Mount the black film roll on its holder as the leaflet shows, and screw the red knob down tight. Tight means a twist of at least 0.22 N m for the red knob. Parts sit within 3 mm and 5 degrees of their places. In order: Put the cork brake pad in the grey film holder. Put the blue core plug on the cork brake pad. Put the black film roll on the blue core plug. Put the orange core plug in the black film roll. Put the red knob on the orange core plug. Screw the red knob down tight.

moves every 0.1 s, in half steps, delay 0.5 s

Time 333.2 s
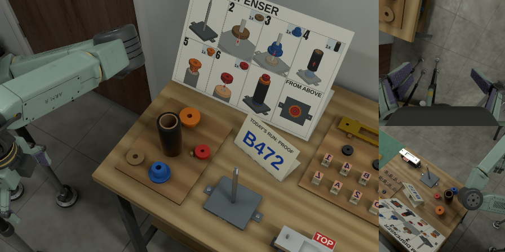C556 R412703349500600500481500402120e457677419

hold
R504500505500498500500
R511502510500496500495e497492523
R518504518500494500500e491482545
R526506529500490500494e485478564
R535510536500488500500e479474579
R542512540500488500495e476476582
R545512543500486500500
R544510545500484500494e471492575
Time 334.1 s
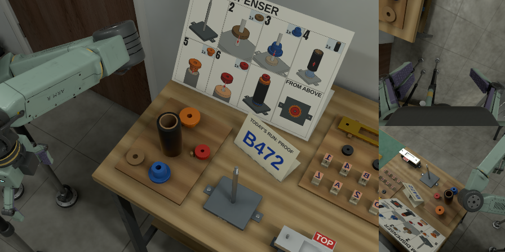C556 R413704351500600500483500401115e456676422

R544510545500484500500e465486572
R545510548500484500494
R544510545500486500500e478514556
R543512543501486498495e467492555
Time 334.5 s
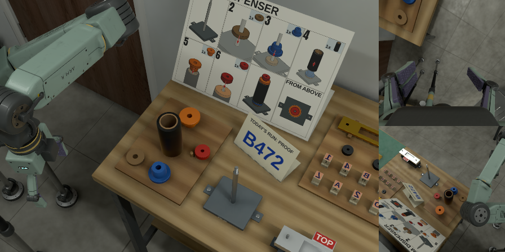C556 R422706359500600500492500400107e452671438

R542510540501484498500e463482551
R542508540500484500496
R542510540500486500500
R539510538501488498500
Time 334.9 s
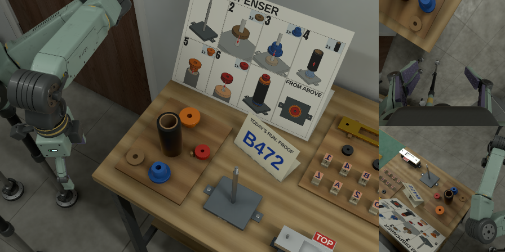C556 R431708369499600499504499400098e446672453

R532506530501490498500
R523504521502492501500
R512502511
R505500503501498498503
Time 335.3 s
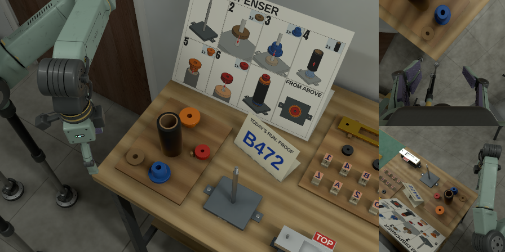C556 R441711378500600499515499401091e439671465

R502500501
R500500500
R500500500500500500496
hold
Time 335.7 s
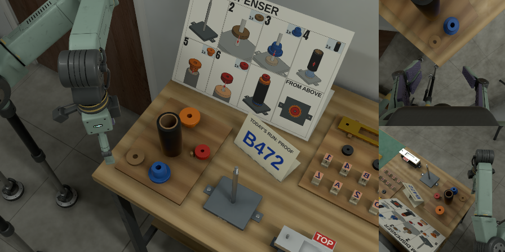C556 R447712384499600500522500402091e437674470

hold
hold
R503506504500498500496e490492506
R507514508500498500489e486490511
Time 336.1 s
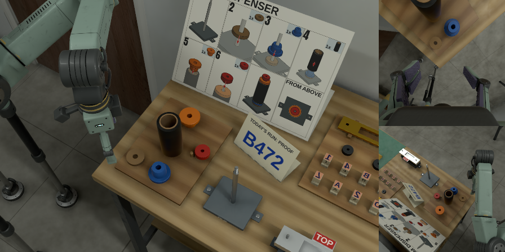C556 R447712384500600500522500403094e436674470

R513522514500496500500
R519530516499494502490
R521538520499492502500
R522540523500492500488
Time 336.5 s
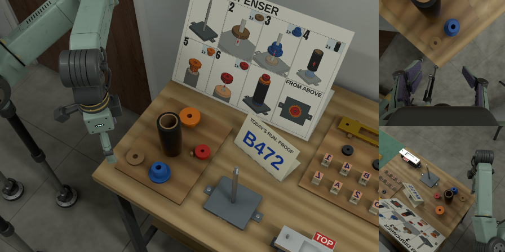C556 R447712384500600500522500403090e436674470

R521546520500494500500
R517548515500494500500
R513542514
R512536511501496498500
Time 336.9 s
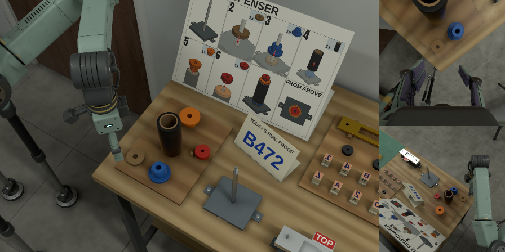C556 R451718387499600500526500403073e434675473

R508528506
R505520503
R504510502
hold
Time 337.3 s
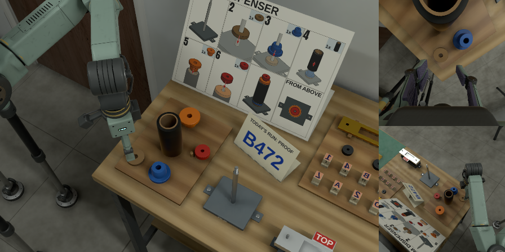C556 R455728391499600500531500405064e433681477

hold
hold
R500504500500500500494
R500508500
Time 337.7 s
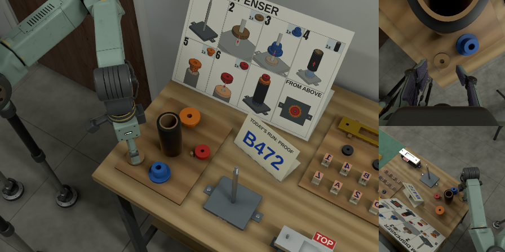C556 R457733392500600500532500405064e432684478

R500514500
R500520500
R500524500
R500526500
R503524499
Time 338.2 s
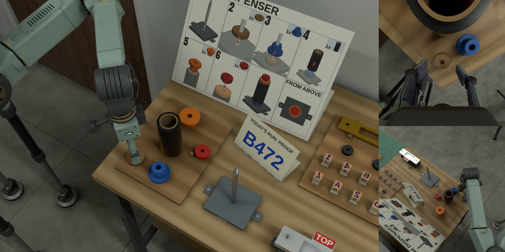C556 R457734392500600500532500405059e432685478

R504520500
R502514501498500499500
R500510500
hold
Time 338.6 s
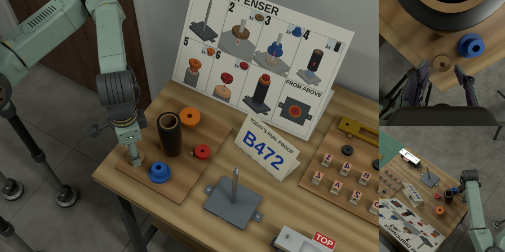C556 R457739392500600500532500405058e433687479

hold
hold
R500500500
R500502500
